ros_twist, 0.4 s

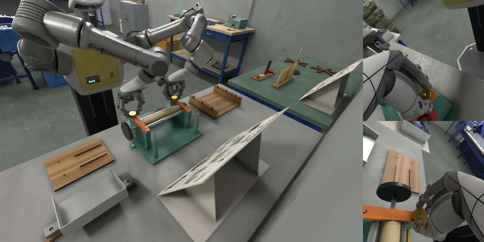R 538 -38 131, -1 0 -100, -43 -90 1, 21, tips 15 31 134, 27 68 135, 5 67 135, -11 46 60. L 538 181 129, 0 0 -100, 42 91 0, 21, tips 15 -29 134, 26 -65 135, 7 -68 135, -11 -47 60. Base. Camera 1074 -295 554, -55 56 -62, 67 74 7

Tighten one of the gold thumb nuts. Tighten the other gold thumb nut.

right_twist: {linear: {x: 0.000, y: 0.000, z: 0.000}, angular: {x: 0.00, y: 0.00, z: 0.00}}
right_gripper: {position: 0.025}
right_thumb: {thumb_x: -0.001, thumb_y: -0.025, thumb_z: 0.004}
right_index: {index_x: 0.002, index_y: 0.014, index_z: 0.003}
right_middle: {middle_x: 0.000, middle_y: 0.016, middle_z: 0.005}
right_ring: {ring_x: 0.000, ring_y: 0.000, ring_z: 0.000}
left_twist: {linear: {x: 0.000, y: 0.000, z: 0.000}, angular: {x: 0.00, y: 0.00, z: 0.00}}
left_gripper: {position: 0.024}
left_thumb: {thumb_x: -0.003, thumb_y: 0.024, thumb_z: 0.006}
left_index: {index_x: 0.003, index_y: -0.015, index_z: 0.003}
left_middle: {middle_x: 0.001, middle_y: -0.016, middle_z: 0.003}
left_ring: {ring_x: 0.000, ring_y: 0.000, ring_z: 0.000}
cmd_vel: {linear: {x: 0.000, y: 0.000}, angular: {z: -0.002}}
